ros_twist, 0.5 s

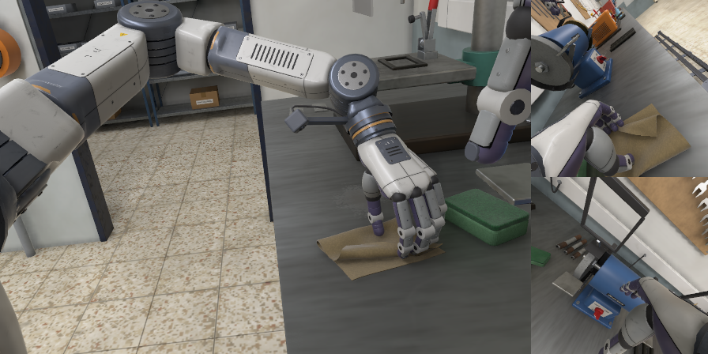R 520 15 274, 0 0 -100, 100 0 0, 96, tips 15 -12 123, 21 106 124, 4 106 125, -13 107 122, -28 104 102. L 511 313 17, 3 -7 -100, -31 95 -7, 48, tips 15 -11 124, 21 -74 125, 4 -73 125, -13 -74 122, -27 -76 110. Camera 356 -173 355, -1 91 -42, 99 -4 -11

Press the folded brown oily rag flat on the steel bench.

right_twist: {linear: {x: 0.000, y: 0.000, z: 0.000}, angular: {x: 0.00, y: 0.00, z: 0.00}}
right_gripper: {position: 0.096}
right_thumb: {thumb_x: 0.000, thumb_y: 0.000, thumb_z: 0.000}
right_index: {index_x: 0.000, index_y: 0.000, index_z: 0.000}
right_middle: {middle_x: 0.000, middle_y: 0.000, middle_z: 0.000}
right_ring: {ring_x: 0.000, ring_y: 0.000, ring_z: 0.000}
right_little: {little_x: 0.000, little_y: 0.000, little_z: 0.000}
left_twist: {linear: {x: 0.006, y: -0.016, z: 0.000}, angular: {x: 0.03, y: 0.01, z: 0.00}}
left_gripper: {position: 0.071}
left_thumb: {thumb_x: 0.001, thumb_y: 0.012, thumb_z: -0.001}
left_index: {index_x: 0.000, index_y: -0.019, index_z: 0.000}
left_middle: {middle_x: 0.000, middle_y: -0.018, middle_z: 0.000}
left_ring: {ring_x: 0.000, ring_y: -0.020, ring_z: 0.000}
left_little: {little_x: 0.000, little_y: -0.019, little_z: 0.000}
